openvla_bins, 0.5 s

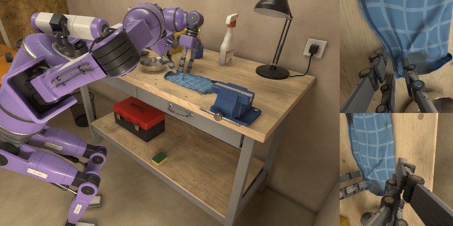R 4 -208 1018, 28 59 75, -78 60 -17, 0. L 70 -239 1216, -24 92 30, -56 12 -82, 20. Camera 1397, 0 -84 -55

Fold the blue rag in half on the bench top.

128 128 128 128 128 128 1 130 102 111 132 126 123 76
